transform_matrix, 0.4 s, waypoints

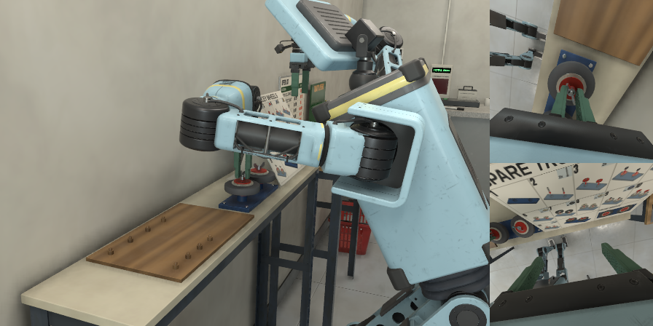R 365 -300 285, 0 0 -100, 0 -100 0, 110. L 424 34 81, 0 0 -100, 100 10 0, 17. Base. Camera -41 1190 421, 36 -90 -24, -93 -38 2
right matrix: 1.000 0.000 0.000 0.365 0.000 -1.000 0.000 -0.300 0.000 0.000 -1.000 0.285; gripper: 0.110
left matrix: -0.099 0.995 0.001 0.424 0.995 0.099 -0.003 0.034 -0.003 0.001 -1.000 0.081; gripper: 0.017
base: 0.000 0.000 0.000

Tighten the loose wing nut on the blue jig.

left matrix: 0.683 0.731 -0.001 0.425 0.731 -0.683 -0.002 0.034 -0.003 0.001 -1.000 0.081
